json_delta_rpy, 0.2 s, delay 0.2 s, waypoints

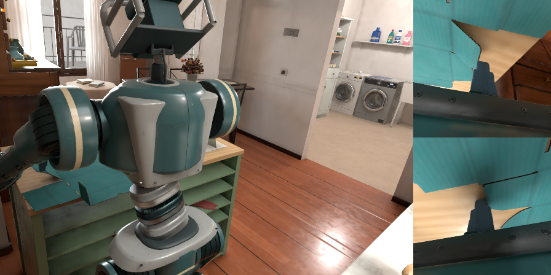R 653 -229 14, 31 3 -95, -11 99 -1, 0. L 611 161 65, 39 5 -92, -11 99 1, 0. Base. Camera -579 383 663, 69 -63 -36, -65 -76 10

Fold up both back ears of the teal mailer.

{"right": {"position": {"x": 0.1, "y": 1.0, "z": -0.9}, "rotation": {"roll": 0.3, "pitch": -0.5, "yaw": 0.1}}, "left": {"position": {"x": 2.4, "y": -34.9, "z": 7.0}, "rotation": {"roll": -0.4, "pitch": -0.4, "yaw": -0.2}}, "base": {"forward": 0.0, "left": 0.5, "turn_left": 0.0}}
